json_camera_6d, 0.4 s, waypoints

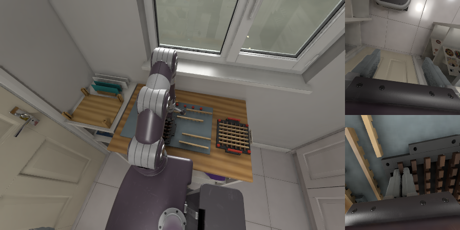R -19 24 932, 0 52 85, -21 83 -51, 8. L -463 465 464, 0 53 85, -18 83 -52, 94. Base. Head -80 58. Camera 845, 0 -53 -85
{"right": {"position": [-0.019, 0.024, 0.932], "rotation": [0.978, 0.178, -0.105, -0.206, 0.832, -0.514], "gripper": 0.008}, "left": {"position": [-0.463, 0.465, 0.464], "rotation": [0.984, 0.149, -0.094, -0.176, 0.834, -0.523], "gripper": 0.094}, "base": [0.000, 0.000, 0.000], "head": [-1.394, 1.010]}

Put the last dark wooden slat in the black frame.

{"right": {"position": [-0.020, 0.024, 0.932], "rotation": [0.978, 0.176, -0.108, -0.206, 0.828, -0.522], "gripper": 0.018}, "left": {"position": [-0.464, 0.465, 0.465], "rotation": [0.984, 0.148, -0.094, -0.176, 0.835, -0.522], "gripper": 0.094}, "base": [0.000, 0.000, 0.001], "head": [-1.394, 1.010]}
